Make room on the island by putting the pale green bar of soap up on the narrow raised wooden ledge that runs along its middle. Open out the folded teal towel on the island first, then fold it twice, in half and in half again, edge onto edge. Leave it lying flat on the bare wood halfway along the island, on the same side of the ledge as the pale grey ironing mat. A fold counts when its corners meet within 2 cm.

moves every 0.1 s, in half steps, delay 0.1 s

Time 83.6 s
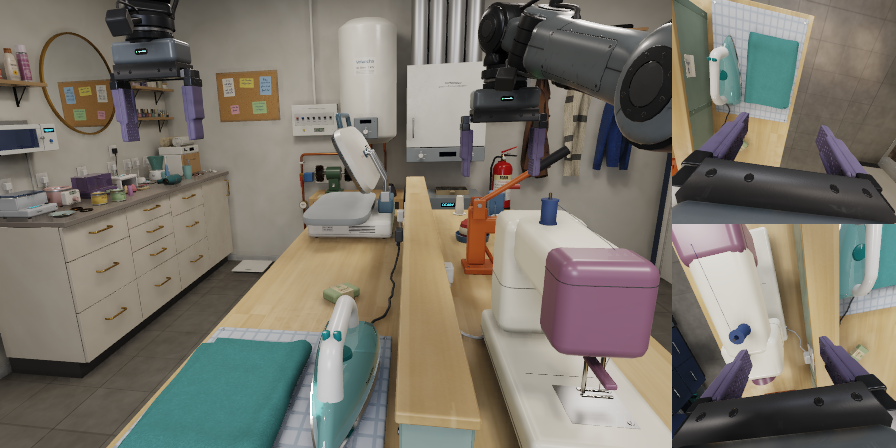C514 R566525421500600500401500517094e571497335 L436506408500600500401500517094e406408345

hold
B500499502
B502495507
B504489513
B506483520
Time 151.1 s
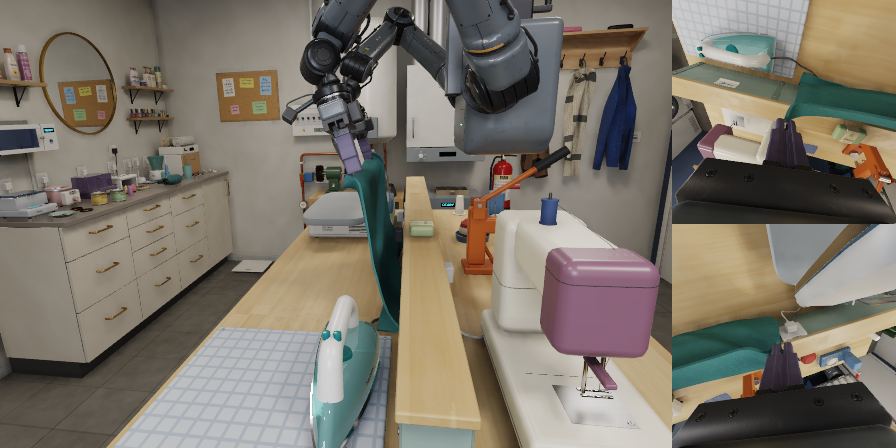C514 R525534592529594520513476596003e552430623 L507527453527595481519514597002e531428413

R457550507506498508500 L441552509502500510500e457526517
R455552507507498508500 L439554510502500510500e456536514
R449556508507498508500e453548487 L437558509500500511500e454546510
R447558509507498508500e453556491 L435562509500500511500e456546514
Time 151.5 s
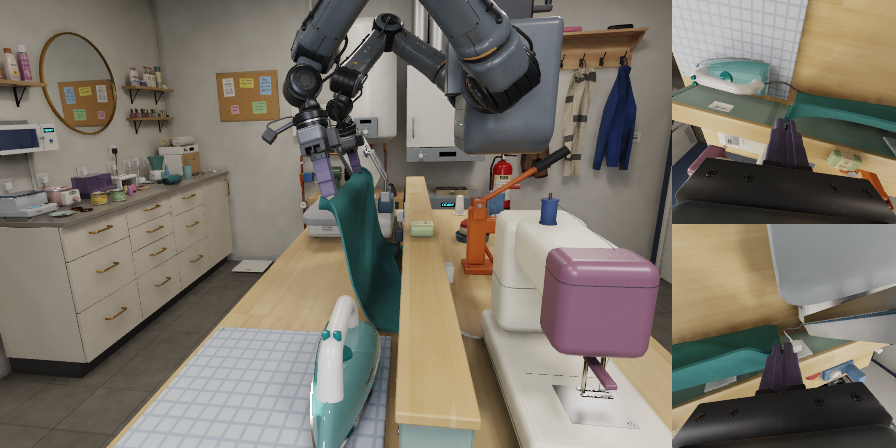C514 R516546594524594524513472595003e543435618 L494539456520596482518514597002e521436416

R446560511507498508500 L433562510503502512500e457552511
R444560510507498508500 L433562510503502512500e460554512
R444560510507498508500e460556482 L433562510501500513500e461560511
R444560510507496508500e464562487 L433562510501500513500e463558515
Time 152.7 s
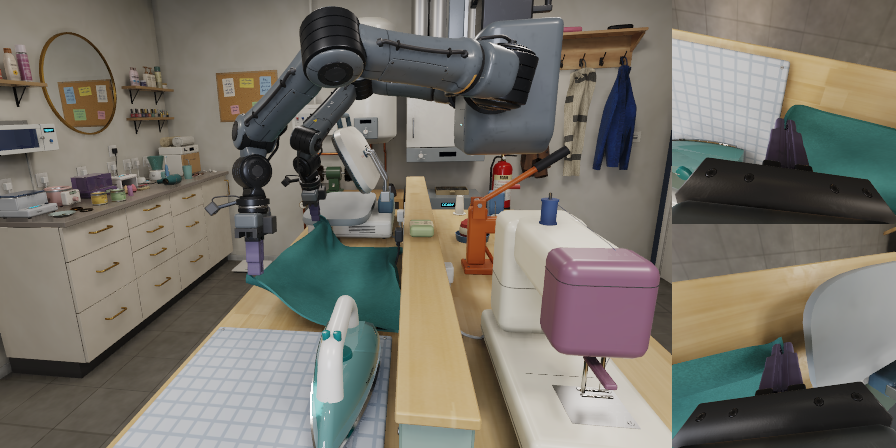C514 R479586600507592538515461591003e520474606 L453582463497599486517514597003e499475428

R450558510503498507500e491572478 L443568508501500513500e488560529
R452554509503498507500e495566476 L447564509503502512500e491564525
R464550506503498507500e498558479 L461562505502500510500
R472542505e500550478 L466552505501500508500
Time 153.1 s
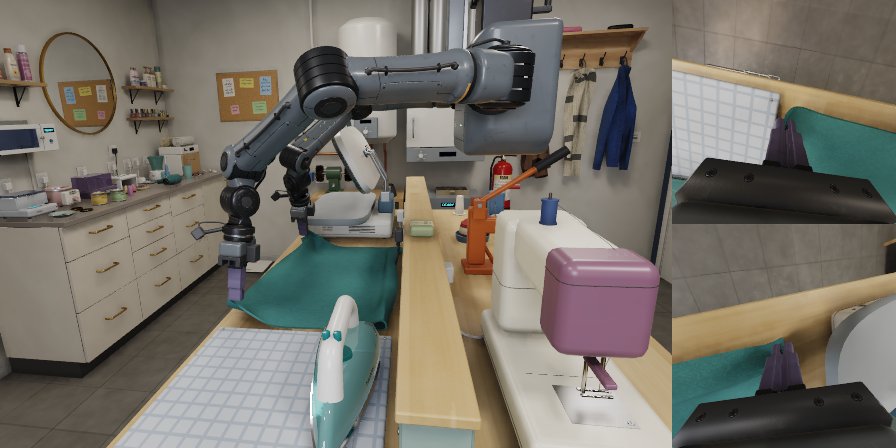C514 R468599603502591540516460590003e518490601 L441597465490599487516514598003e496488436

R478536505502498504500e502546484 L473548502500500506500
R486528502e504540490 L481538501500500506500
R492516501 L490522502
hold
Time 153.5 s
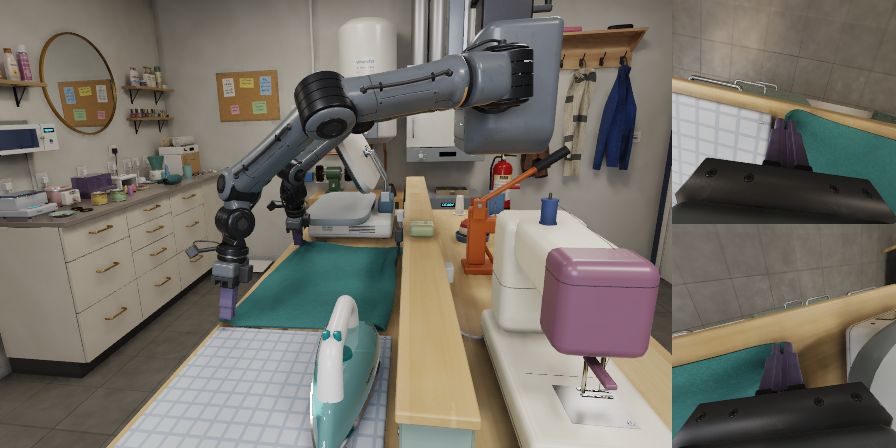C514 R464607603499591541517459590003e518500597 L435608466485598488516514598003e496495441

R498500501
hold
hold
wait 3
R494500500 L506502498
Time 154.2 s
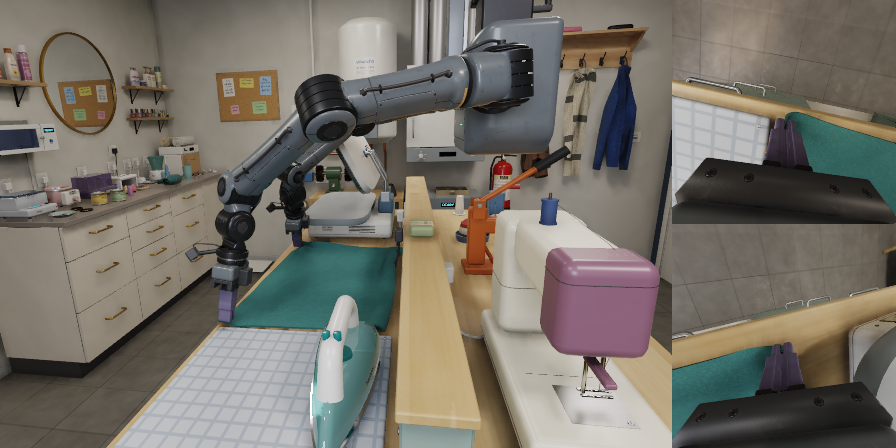C514 R463608604499591541517459590003e518501597 L434608466484598488516514598003e496496442

R486502502 L510504498
R484506502e503520486 L512504497
R484506504500500500523e503524486 L512504497500500500521
R492504506 L507504497
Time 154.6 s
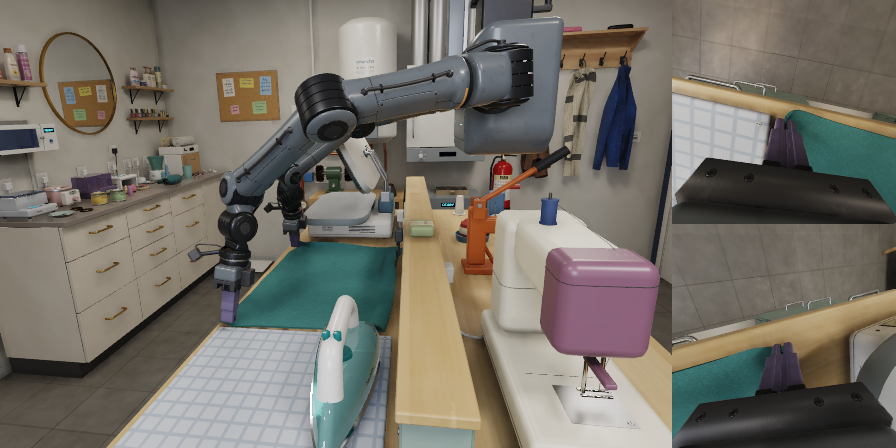C514 R461608604499591541517460590003e518503595 L436609466484598488515514598003e496496440

R498502505501500502527 L503502497499500498523
R502500510 L500500496
R502496514500500500521 L499496492500500500527
R503488512 L499486487
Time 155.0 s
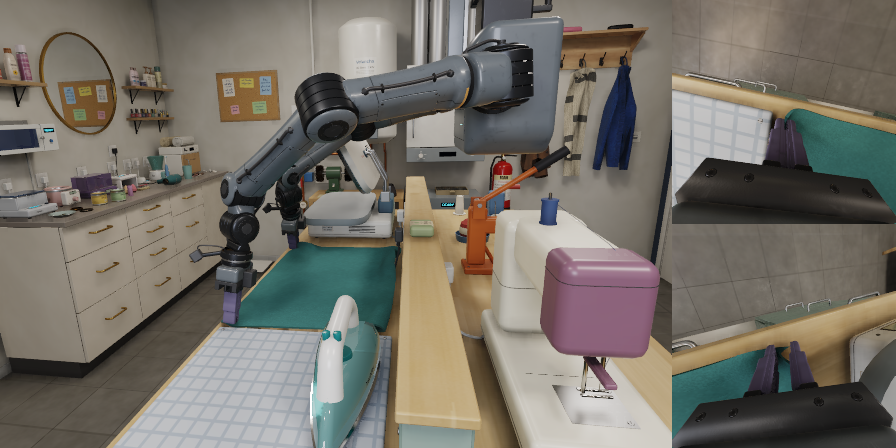C514 R460608606499591541517459590027e519504595 L437609466484598489516514598003e496496439

R503478507500500500506 L500476489500500500525
R502458499 L499460498
R503448490 L499450503
R500466489 L500466500
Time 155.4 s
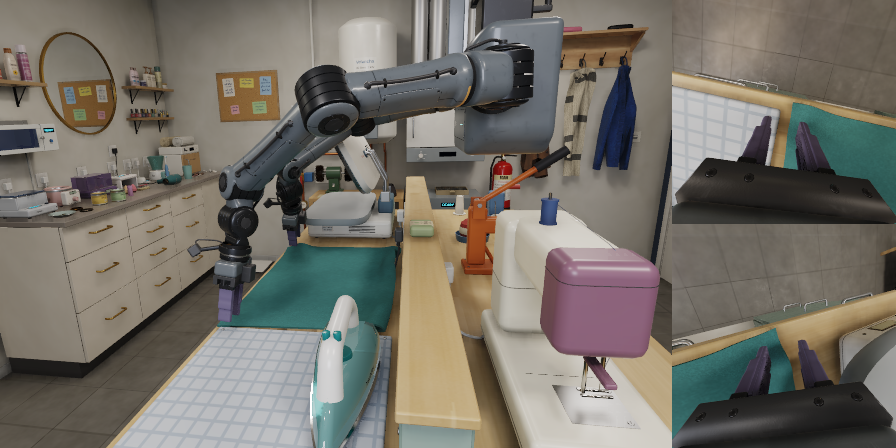C514 R461603607499591541517459590040e519500599 L437604464484598489516514598036e496492436

R500490496
hold
hold
R501498497500512504500 L500496504503488501500
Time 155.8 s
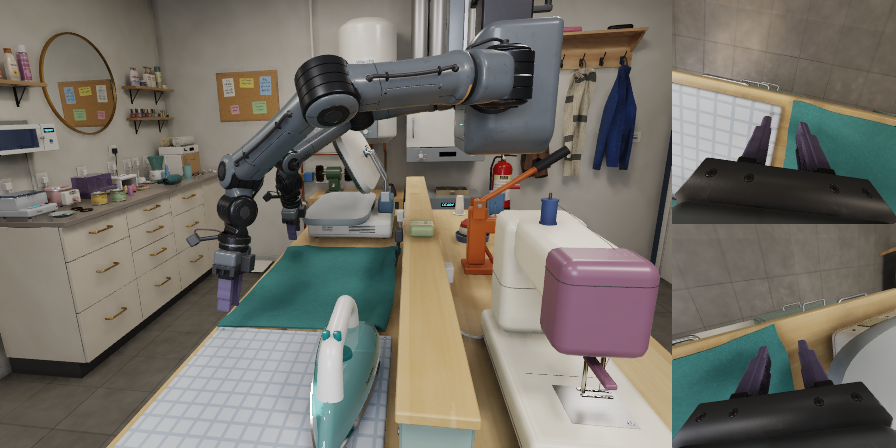C514 R461599606499591541517459590040e519496600 L437599464484598489515514598036e497489434

R502494495498524512503 L503494507504476500503
R502492495499530513500 L505492507506468500500
R500490496499530513500 L504492509507466501504
R501492491497530514500 L502492506507466501500
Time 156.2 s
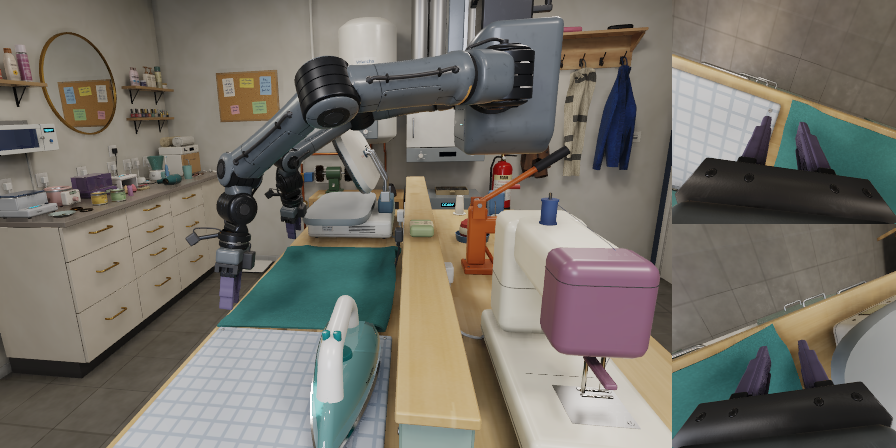C514 R461597605499591541533462586040e519496601 L438598465486598489500511599036e497490434

R502492495498532516504 L503492507507466501500
R502492495498532516500 L504492509507466501500
R501490493497532514500 L504492509507466501503
R501490493497532514500 L504492509507466501500
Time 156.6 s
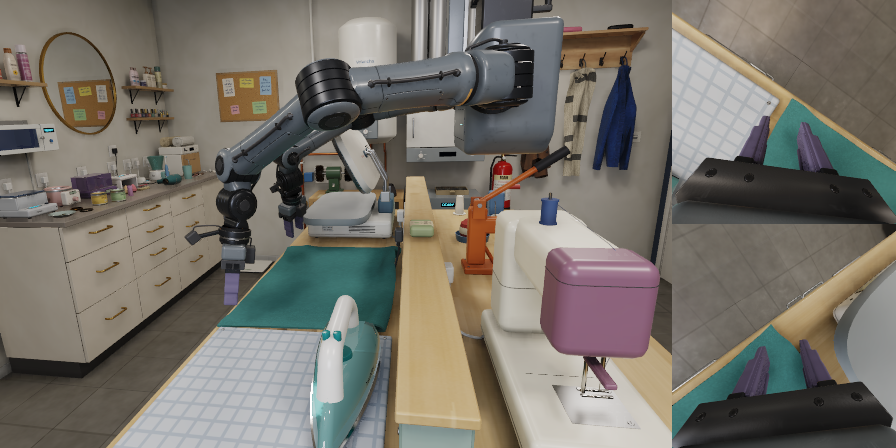C514 R461595603498592540557468576044e520496603 L438596467487599491474505596040e497491433

R501492493498532516500 L503490507507466501500
R502492495500532515503 L503490507509466501500
R502490495499532513500e501488502 L503492507509466501503
R501490493497530514500e500488504 L503492507507466501500
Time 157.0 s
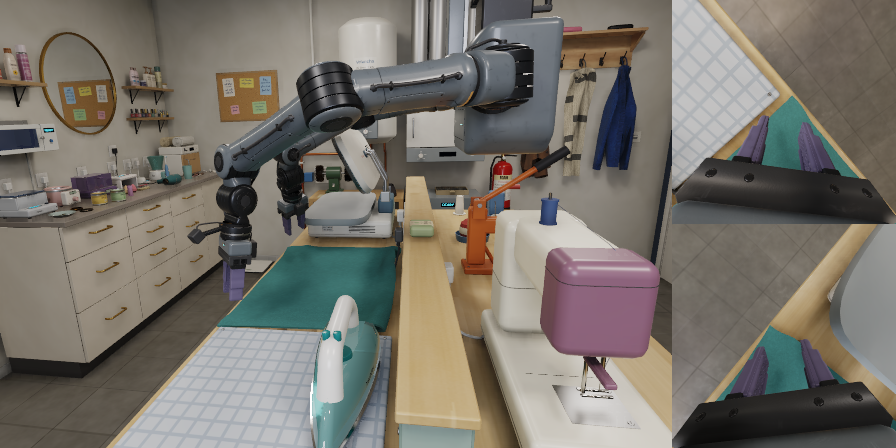C514 R462593602497592540577477559047e520496605 L439594469488599494450499586043e498492431

R501490493497530514500e499486503 L504492509507466501500
R502492495497532514500e498486501 L504492509507466501500
R501492493498532516500e498484501 L503492507507466501500
R502490495498532516503e500488504 L501490508507466501500
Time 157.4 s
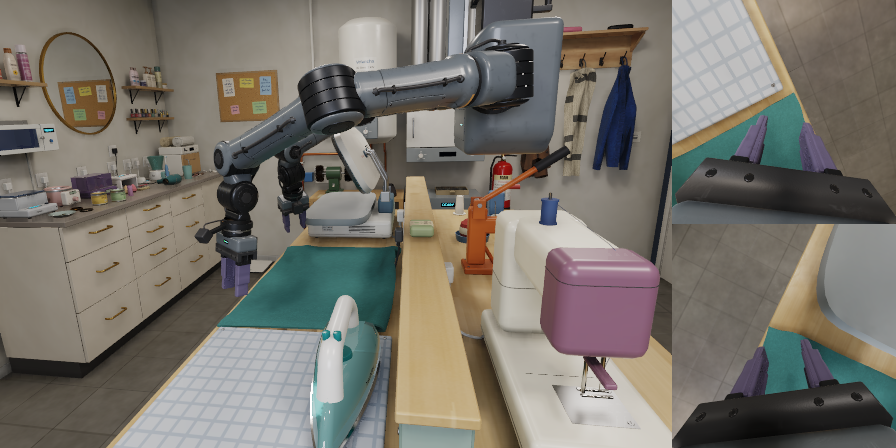C514 R462591600496592539591487539047e520493606 L440592470488599496429494570046e499493429

R502490495497532514500e499494503 L504492509507466501504
R502492495497532514500e498494501 L504492509509466501500
R501492493497530514505e497490499 L503492507509466501505
R501490493497530514500e498490501 L501490508507468501500
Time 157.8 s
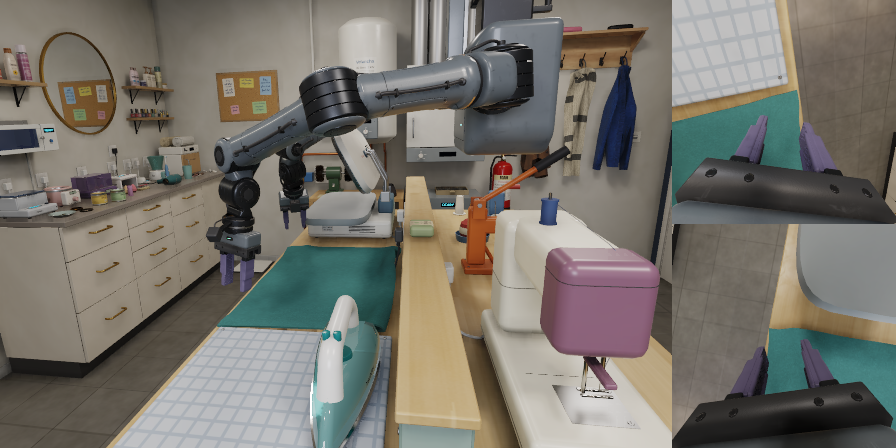C514 R462589599495592539599501513052e520490606 L441590472488599500411489545046e500494427

R501490493500532515500e499492498 L501490508507468501500
R502492495499530513500e500496500 L503492507507468501500
R500492494498524512500e499490498 L502494506505472502500
R499496498499514507500e499488498 L500496506504484500500
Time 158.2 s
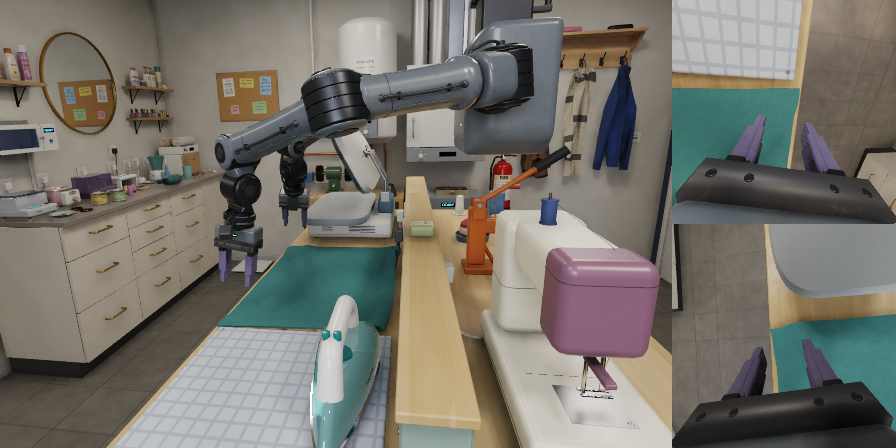C514 R463587598494592539599510492052e520489606 L441588474487599502404487524051e500495426

L501498502
L499500498500500500500
L500500500
R501504502 L498504501499500498500
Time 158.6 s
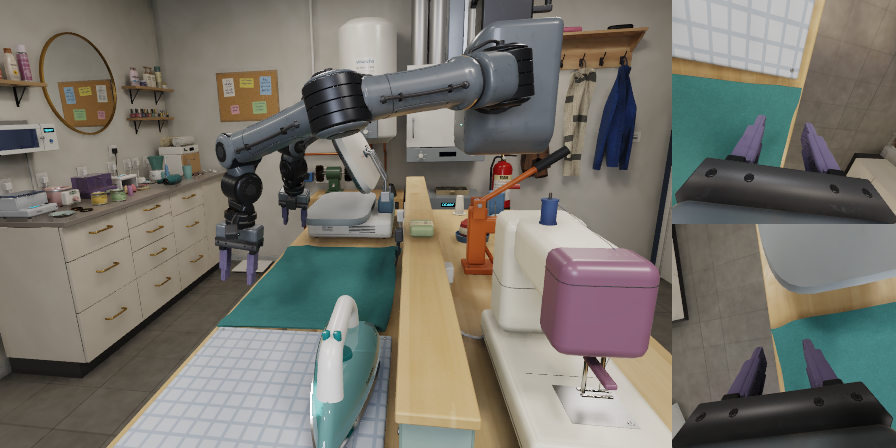C514 R462587597493592539598513486052e520488606 L441588474487599502402486517051e500495425

R495524504498502494500 L492524501499500492500
R486548508495504489500 L485546500498500486500
R482564509494502485500 L480564499497500482500
R482574509494502485500e492566417 L482574499496500480500e478530609
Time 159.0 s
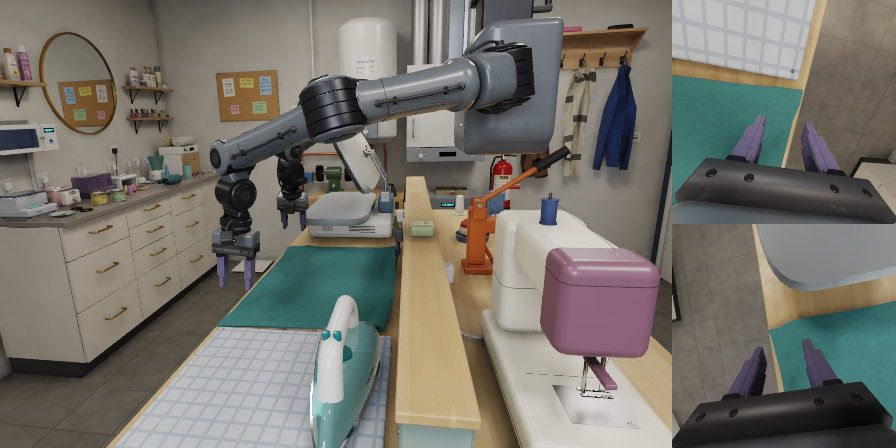C514 R461592598498593537598509484052e519492602 L439593475492600502402492517051e498498432

R486566508495502489500 L487564501497500486500e485528601
R490550502 L489548500498500494500
R494542500500500500500 L495542498
R498536501 L497536499
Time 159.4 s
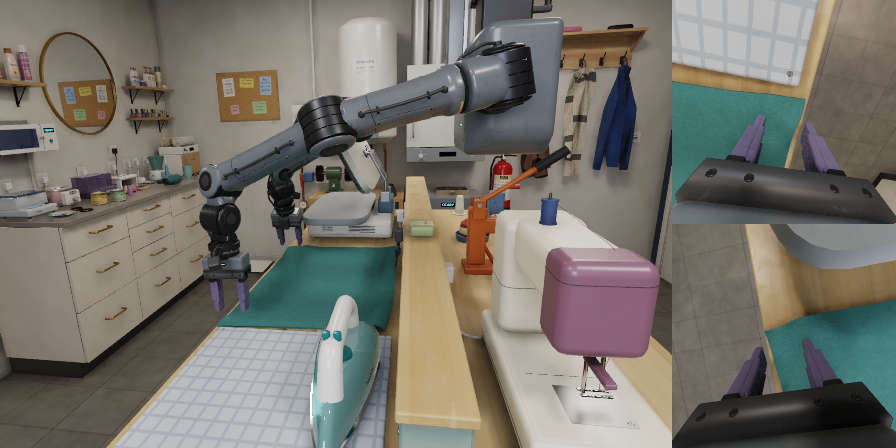C514 R458606600506594534599500483052e518506586 L436607474503600499402503517051e496505452

R500522500 L499522498
R498508501
hold
hold
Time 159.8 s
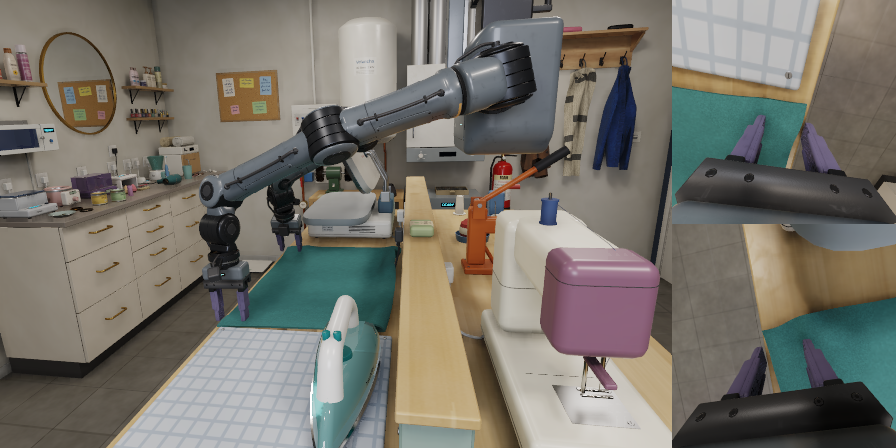C514 R458610600506594534599500483052e519512579 L436612474504600499402504517051e497508457

R506510500498500496500e506516482 L504506498
R513510499500502494460e506520474 L508506499500500500460
R514508498500502496460e502504495 L510506498500500500490
R514508498499500498460e495488519 L513506499500500500490
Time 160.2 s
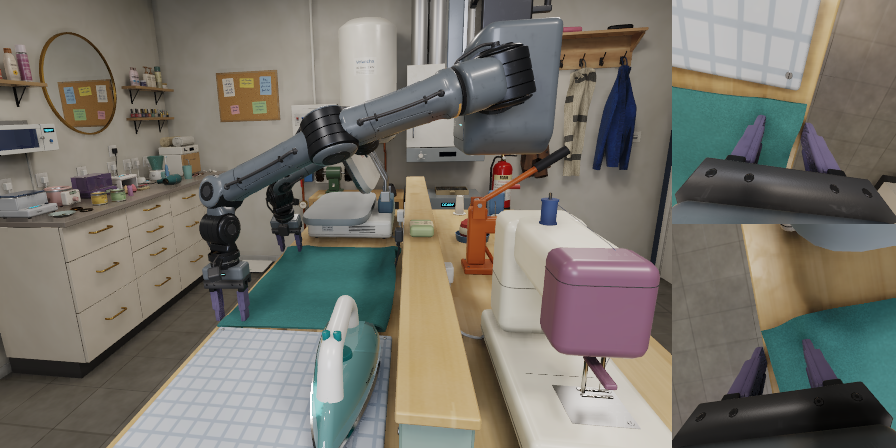C514 R459610600509594533598496482051e520514576 L436612474504600499402504517050e497508455

R519508499 L516506498500500500490
R519506499500500500490 L518506497501500502490
R519506499501500502490 L520506496501500502490
R522506495501500502493 L528506495500500500490
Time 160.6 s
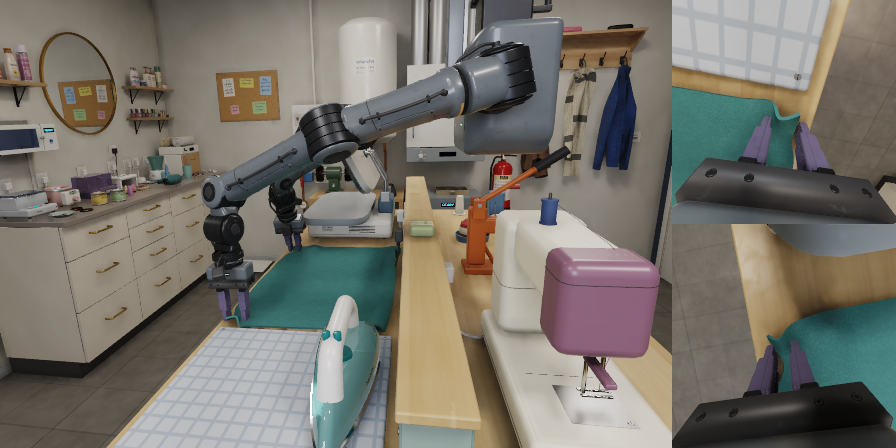C514 R462610599511594533598495482013e519510582 L439612474503600499402504517040e497507451

R524506496500500500494 L524506496500500500490
R522506495500500500491 L520506496500500500490
R514506498500500500490 L516506498500500500490
R504506500500500500494 L510506498500500500490
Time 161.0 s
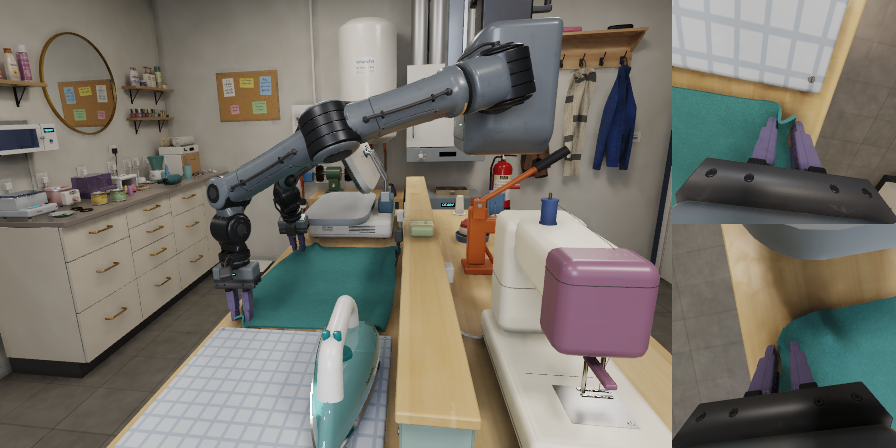C514 R466610598510594533598496482007e519506591 L443611473504600499402504517015e498506443

L502506499500500500493
R504506500500500500495 L502506499500500500494
R506506500500500500492 L504506498
hold
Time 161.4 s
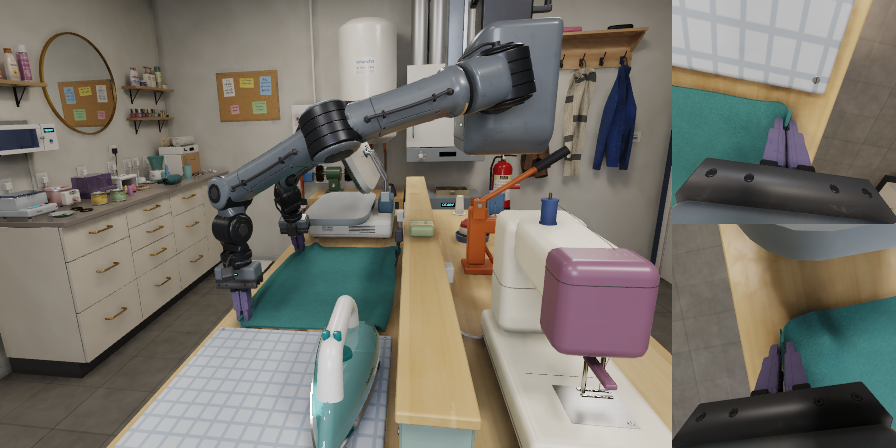C514 R466610598510594533598495482006e518506591 L443611473504600499402504517006e497506443

hold
R493494503502500510500 L492494501501500508500
R480482504503498518500 L477482503502500516500
R453474511504496524500 L453476506504500524490
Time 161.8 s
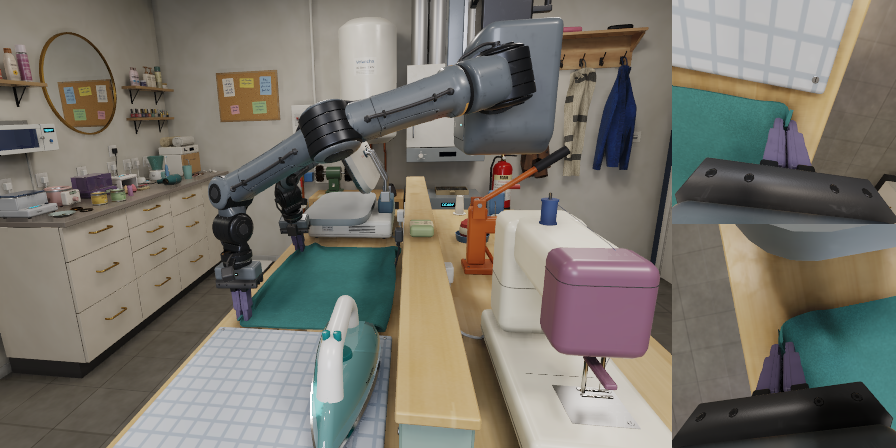C514 R465610598508594534598498482007e519505593 L443611473501600500402501518006e498506442

R425472513503494529500 L428472510503500529500
R412476517504494531500e498500501 L411474510504500531500
R414474518504496526500e501508493 L416474511505500528500
R454454510503498512500 L457454505503500512500
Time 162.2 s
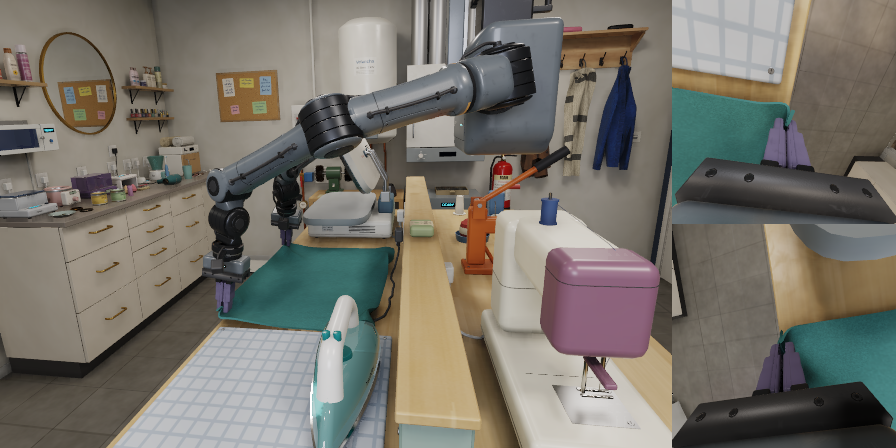C514 R451604602488592537597519486007e519501597 L429605476482598503403482517005e498503439

R500430500498500496500 L501430497498500496500
R534422495497502486500 L534424493497500486500
R557432492497504482500e502442536 L558434489497500482500e502452467
R578456490497504482500e507454538 L578456485498500479500e510462455
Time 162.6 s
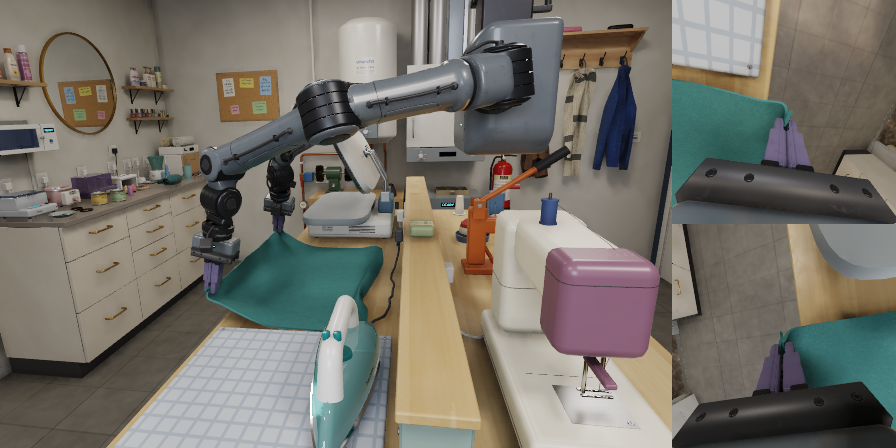C514 R450589602489593536597518486007e519491603 L428590476482598503403482517005e497494434

R590478487497504482500e510464539 L591478484498500479500e513480453
R596504487498502484500 L595506485497500482500
R594526487498502486500e509486527 L593524484496500484500
R590540487498504486500e504500516 L589540485498500486500
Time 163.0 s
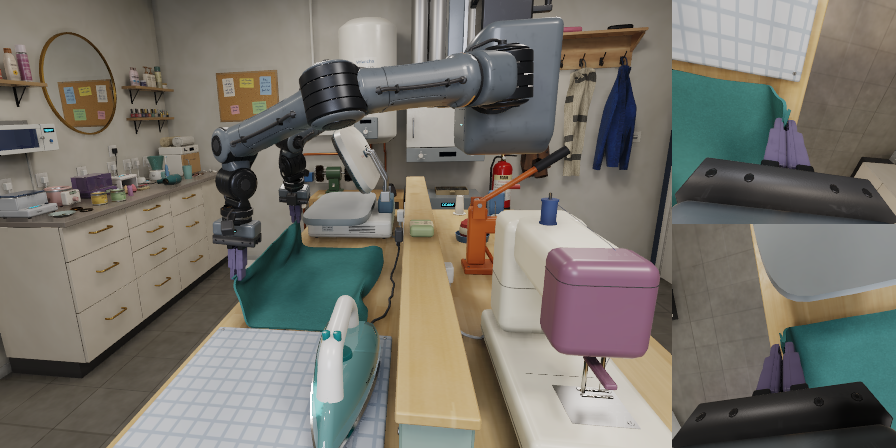C514 R466585599499594535598507484007e521486610 L444587473493600501402493517005e500492426

R580544489499502487500e509516518 L581546486499500487500
R568542492498502490500e506520515 L566542488498500490500
R550530495500502494500e507516512 L548530491
R524516496 L524516495498500496500
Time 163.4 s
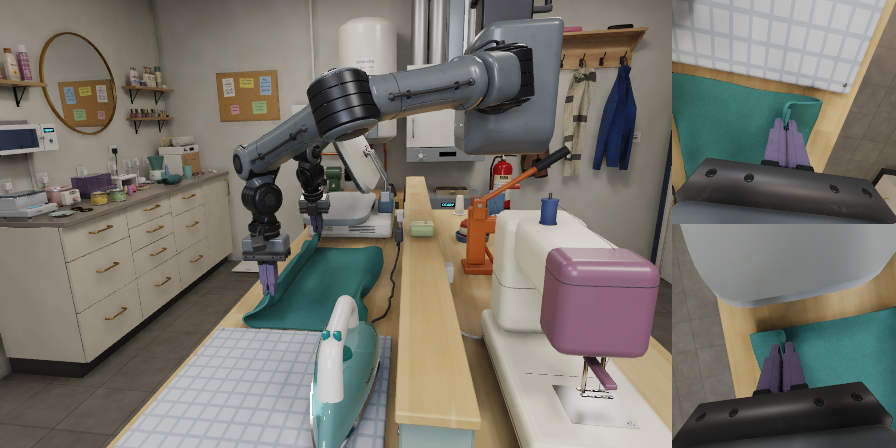C514 R484594596507594533598499483007e523488614 L462595469502600499402502517005e503496419

R508506499499500498500
hold
hold
hold
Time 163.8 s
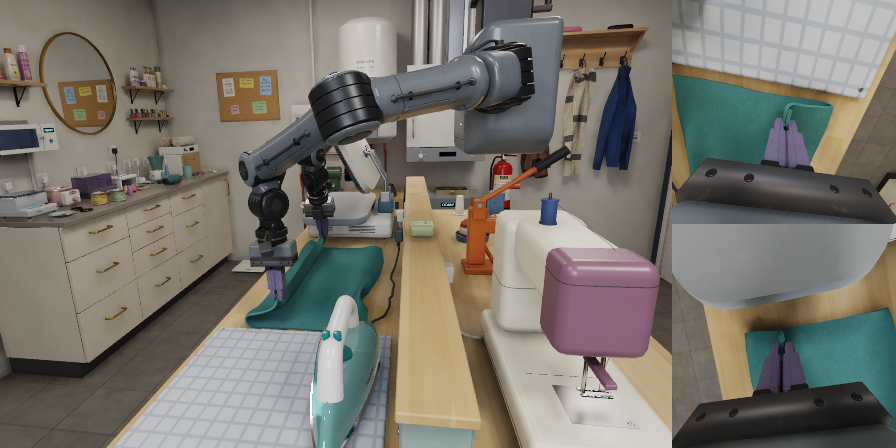C514 R487596596508594533598498482007e523489615 L464597469503600499402503517005e504497418

hold
R523506497500500496500 L523506499501500497500
R546512496500500494500 L546512496500500496500
R560516495500502494500e504492509 L558516494500500494500
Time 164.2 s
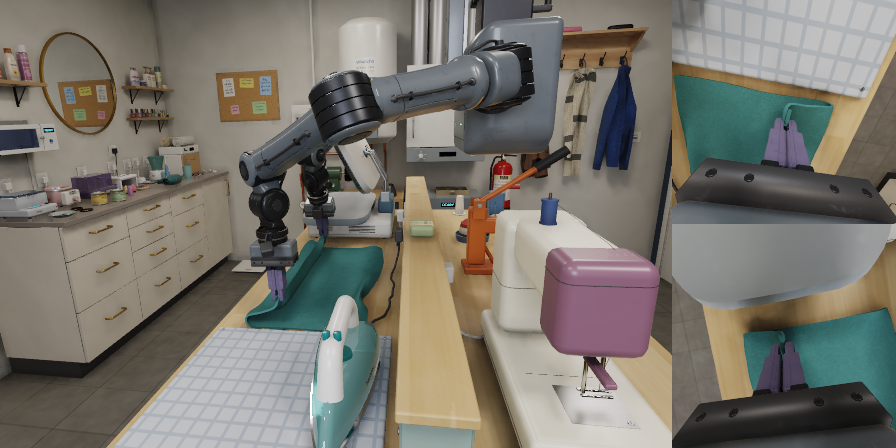C514 R488597596509594533598496482007e523489615 L466598469504600499402504517005e504497417

R561516497500502494500e503488507 L559516495500500494500
R559514495500502494500e504502509 L559516495500498494500
R560516495499502492500e507506512 L559516495499498492500
R561516497499500492500e508512514 L559516495499500492500
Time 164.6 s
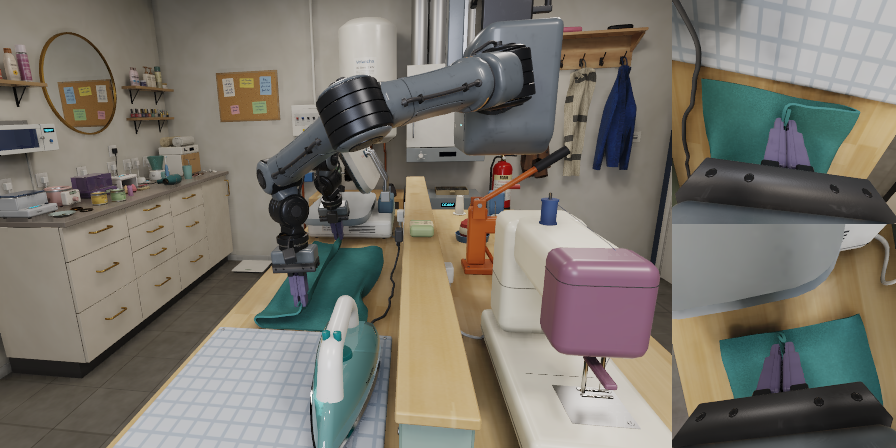C514 R502600594514594532598492481007e525489618 L479601467508600499402508517004e507499412

R559516497499500492500e508514514 L557514496500500494500
R557516496 L556514494500500494500
R548512496500502494500 L547512494
R527506498 L527508498498500496500e503498497
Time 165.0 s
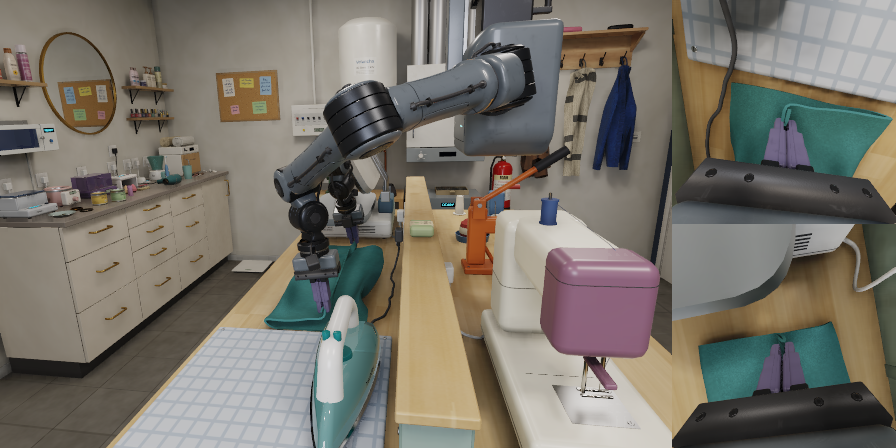C514 R516604593519593531597487481007e527492621 L493605466513599498402513517004e511502408

R511502500499500498500
hold
L502500499
hold
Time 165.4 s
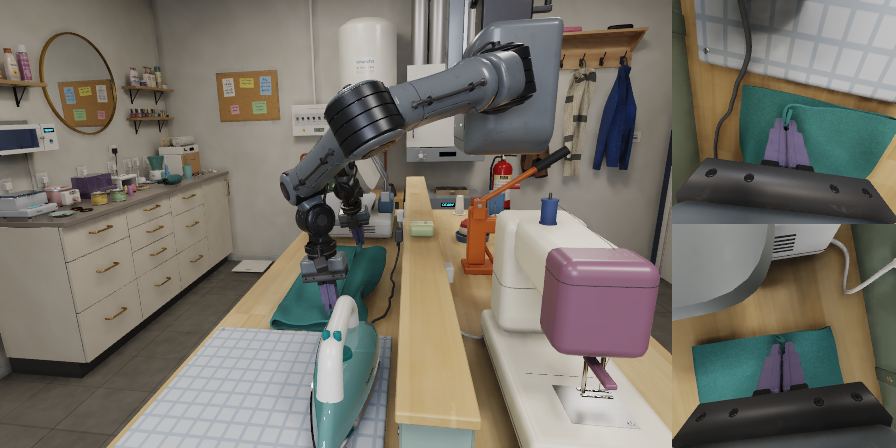C514 R518604593520593531597485481007e527492621 L495606466514599498402514517004e510501409

hold
hold
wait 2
R514504498 L510504498
R528508495 L518506497
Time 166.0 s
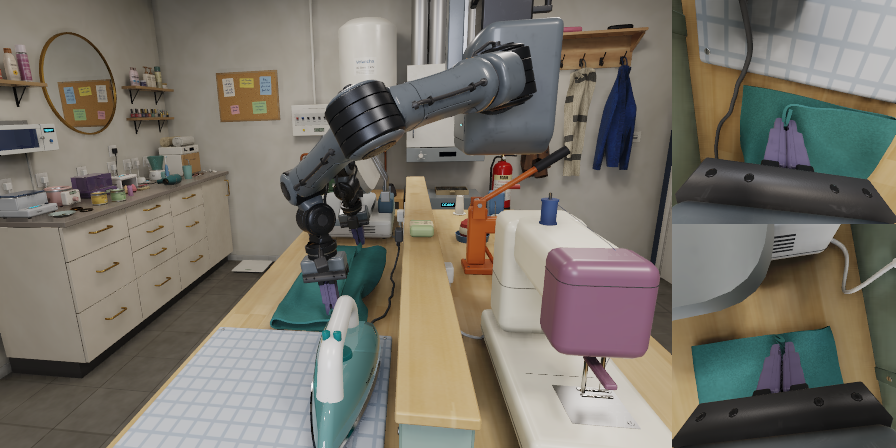C514 R518604593520593531597485481007e527492621 L495606466514599498402514517004e511501409

R534510495 L523508497
R529508497 L518508497
R519506499 L512504497
hold
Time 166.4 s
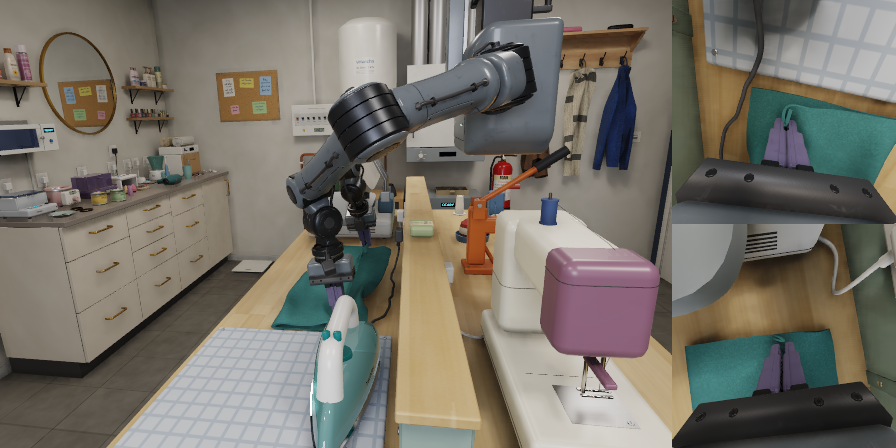C514 R524606592520593531597485481007e528494622 L499607465514599498402514517004e512502407

hold
hold
hold
R496482500
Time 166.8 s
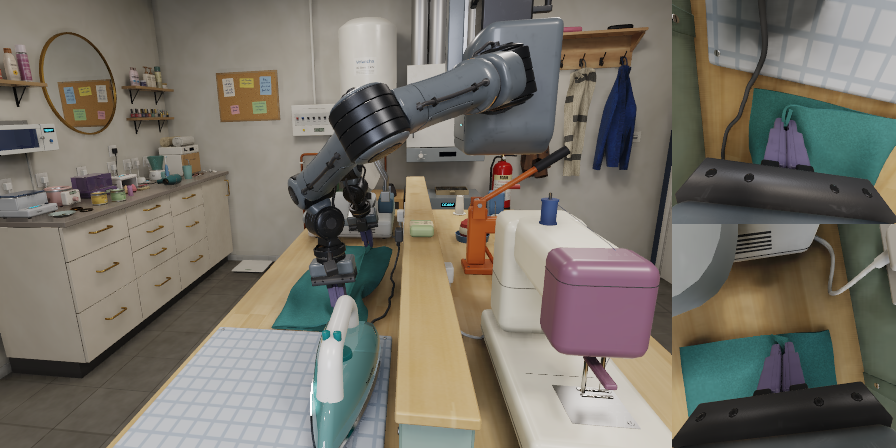C514 R525606592521593531597485481006e528494622 L500607465514599498402514517004e512502407

R493466499
R498462496500502494500e493462494 L499498498
R510466494498502490500e488462487 L498498496
R515480494497502488500e492476490 L498498496
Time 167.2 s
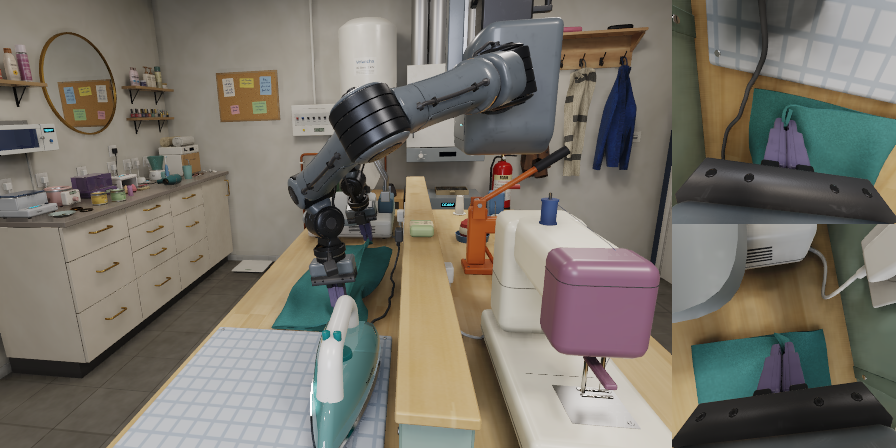C514 R525599591523592531596482480006e527490622 L500607465514599498402514517004e512502407

R518492497500502489500e498496496 L501498497
R512498497500500494500e499502498
hold
hold
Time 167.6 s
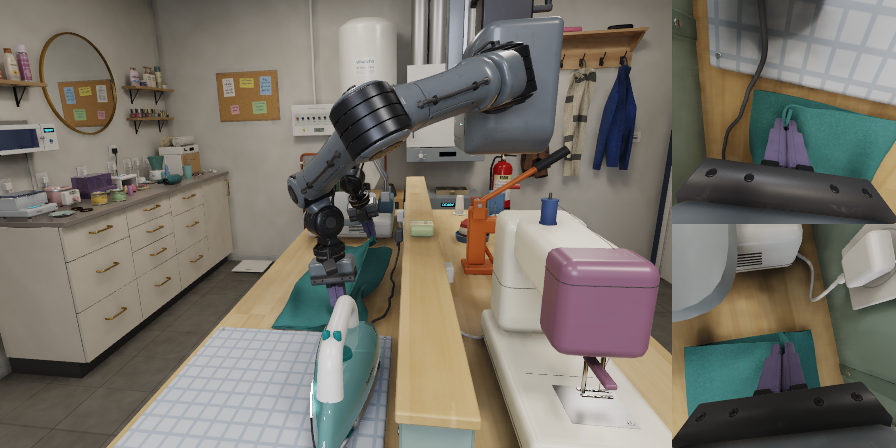C514 R528598590529591529595476480006e527487621 L500607464514599498402514517004e512502406

hold
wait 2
R511500500500502494500
R523500499500504489500 L499500498
R525508498499502492500
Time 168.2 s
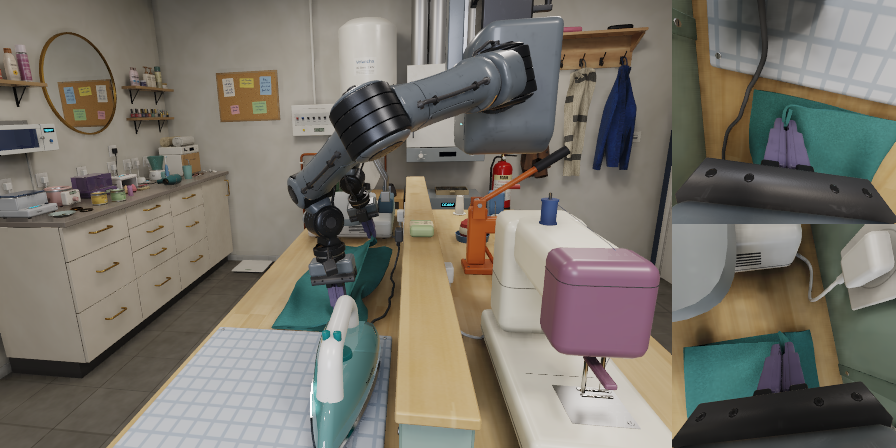C514 R529598590531591529594475479006e527487621 L500607464514599498402514517004e512502406

R522514500500500496500
R513512501
hold
R500500500
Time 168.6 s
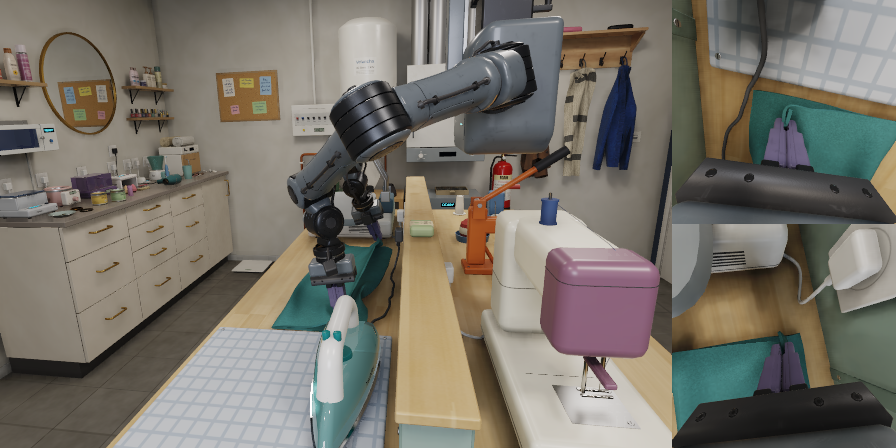C514 R533600590535589529593471478006e527489621 L500607464514599498402514517004e512502406

hold
R500502500
R501512502
R503522501
R504526500
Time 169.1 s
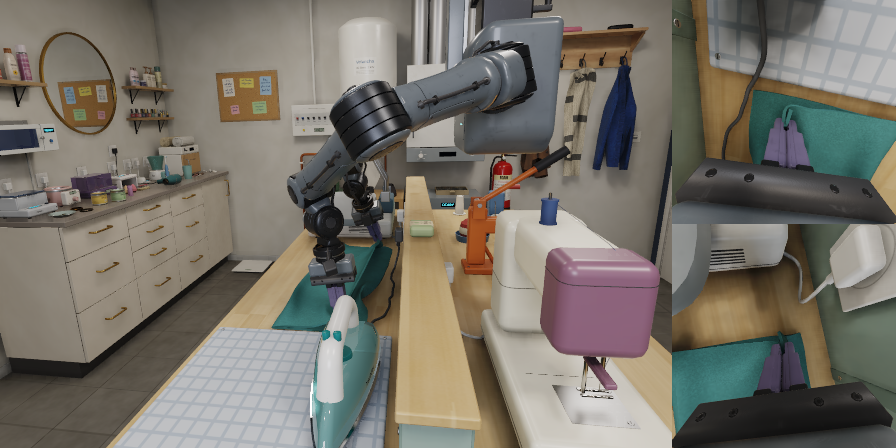C514 R533601590535589529593471478006e527490621 L499607464514599498402514517004e512502406

R503524501
R500514500
R500504500
hold
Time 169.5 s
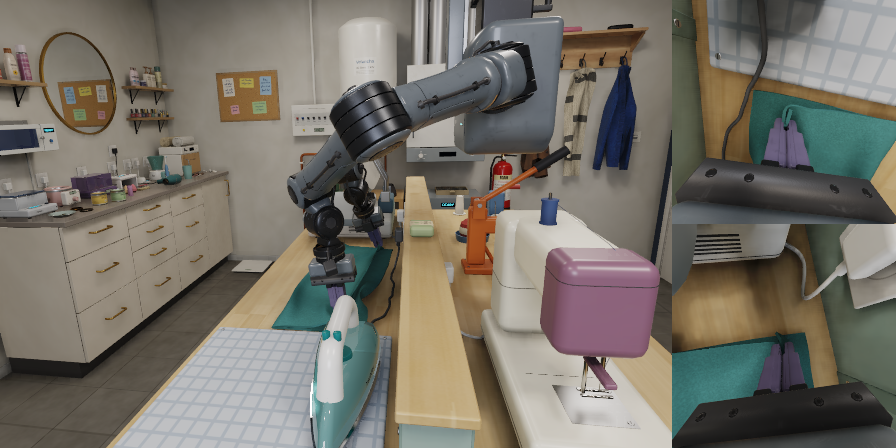C514 R533606590535589529593471478006e526494620 L499607464514599498402514517004e512502406

hold
R500504500500500500522 L500500500500500500525
R500508500500500500540 L502500499500500500540
R504508500 L506500498500500500540
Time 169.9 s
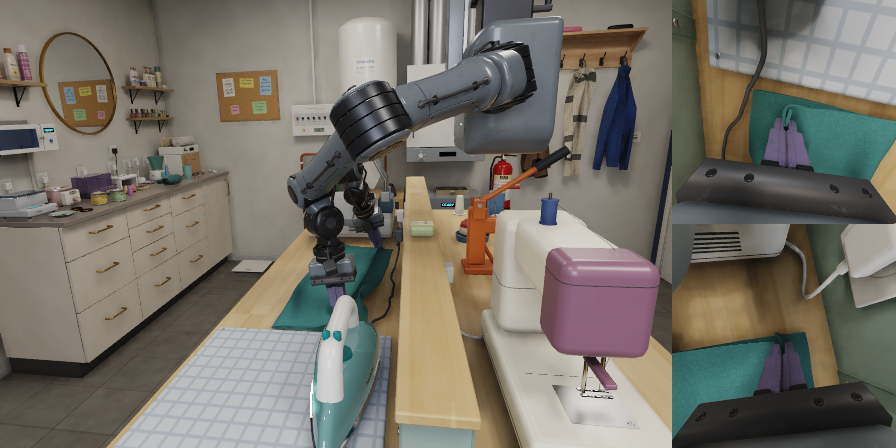C514 R533606590535589528593471478006e526494620 L500607464514599498402514517004e512502406

R511502500 L512500497500500500540
R516498498 L524498496500500500540
R522492495 L533492495500500500536
R523480493 L534480495
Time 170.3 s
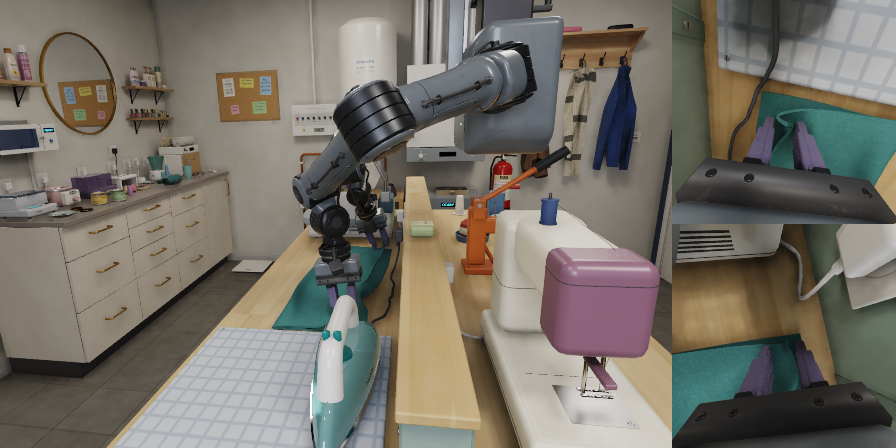C514 R536606589535589529593471478041e527495620 L503606464513599498402514517036e514502405

R518464491 L528464495
R502438488e496442500 L506438500
R488422487e492420490 L486422503e494450496
R489446494e495446493 L486446502e489454505
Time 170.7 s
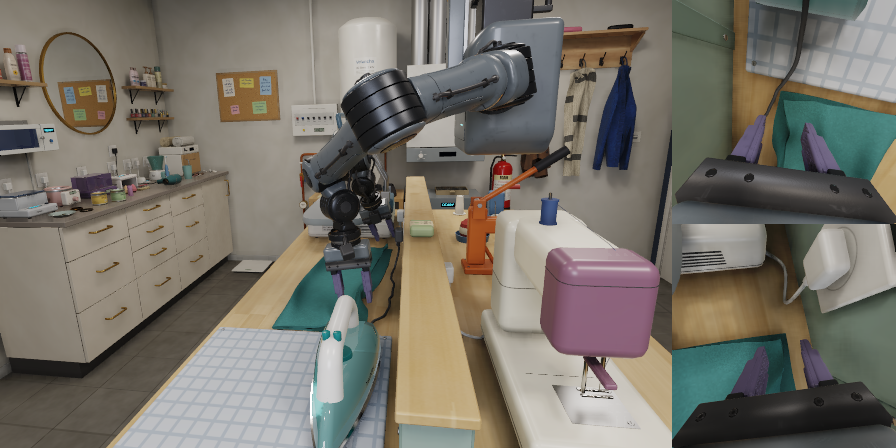C514 R539596587534590528593471478046e527488621 L507596463513599498402513517050e516498401

R497482499 L496482500499500498500
R504500500
hold
hold
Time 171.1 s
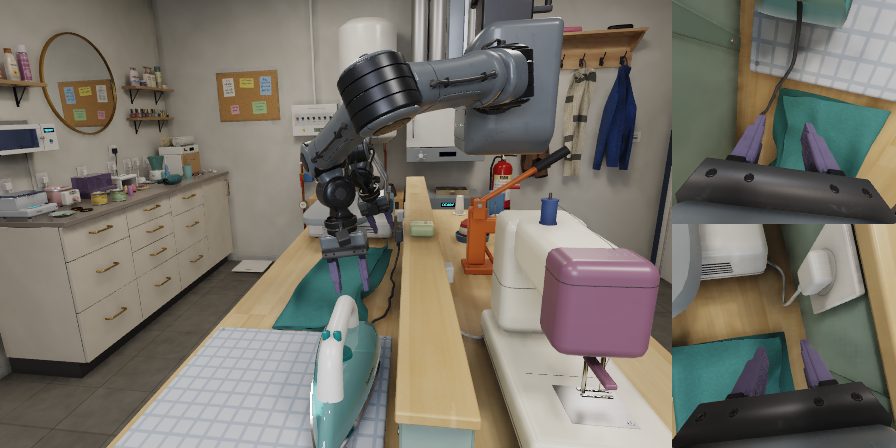C514 R538591586535589529593471478046e526482621 L506591463514599498402514517050e515493401

hold
R481508497495500509497 L494500502503514501500
R463518494492498518493 L488500503503526503500
R447524492489498526500 L486500502506532504500
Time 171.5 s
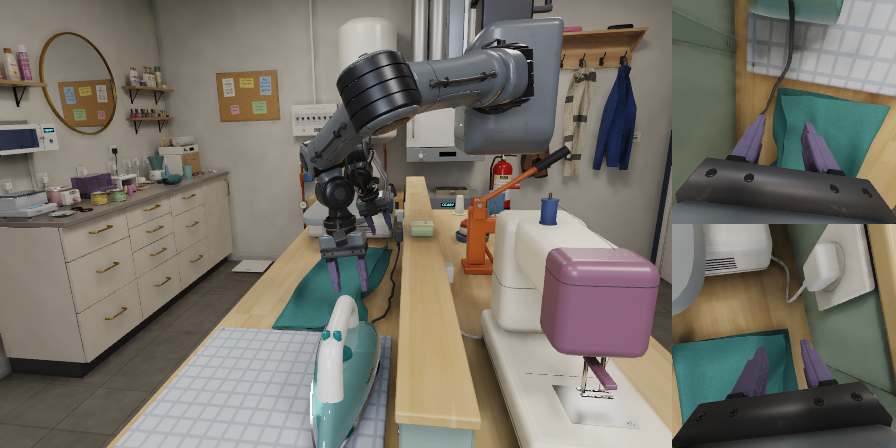C514 R535593586530591527594475479046e527482621 L505591463513599498404513524050e515493401

R439530488487498531489 L487502501507534506503
R441536488487496531500 L487502501507534506500
R449540491490496528500e517536525 L486500502506534504500
R467542494494498518500e513542521 L486500502506534504500
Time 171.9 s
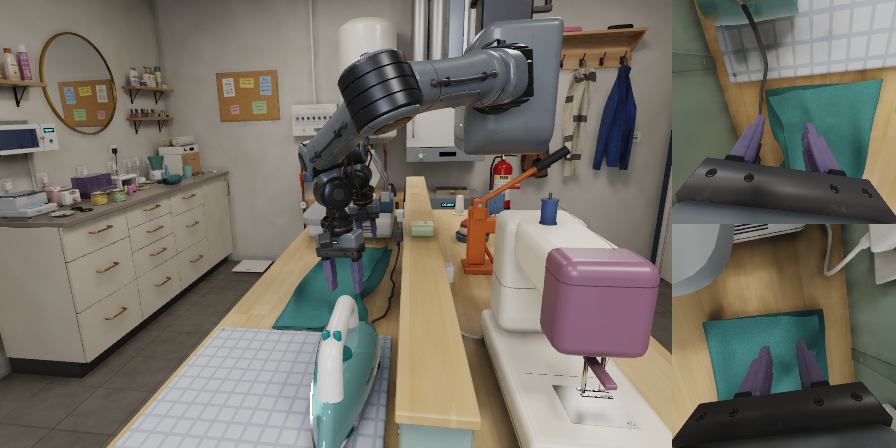C514 R522600584509598519598494483035e529484625 L502592464509600500413508548053e515492400

R486542497497500508500e510546509 L486502503506534504500
R497538499 L487502501506534504500
R500530500 L486500502506534504500
R500520500 L486502502504534505500
